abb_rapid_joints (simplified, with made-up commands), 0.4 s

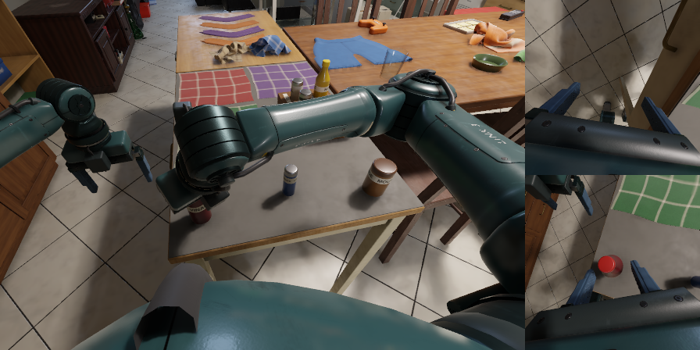R joints 81 20 -83 125 -124 91 -104, 388 20 841, 45 21 -87, 42 -91 0, 63. L joints 72 33 -73 78 74 -94 42, 543 195 755, 0 0 -100, 0 -100 0, 110. Torso joints 252. Base. Head -16 48. Camera 105 -21 1178, 64 -18 -74, -27 -96 0
T_ROB_R: MoveAbsJ [80.8,20.2,-83.1,124.6,-124.4,91.2,-103.6], v10, fine, tool0;
T_ROB_R: g_MoveTo 63.3;
T_ROB_L: MoveAbsJ [71.9,33.2,-72.7,78.4,73.7,-93.8,42.4], v10, fine, tool0;
T_ROB_L: g_MoveTo 110.0;
Set_torso [251.8];
Set_base [0.0,0.0,0.0];
Set_head [-15.8,48.0];

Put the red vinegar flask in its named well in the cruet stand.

T_ROB_R: MoveAbsJ [78.4,19.7,-86.2,121.1,-128.5,87.6,-105.0], v80, fine, tool0;
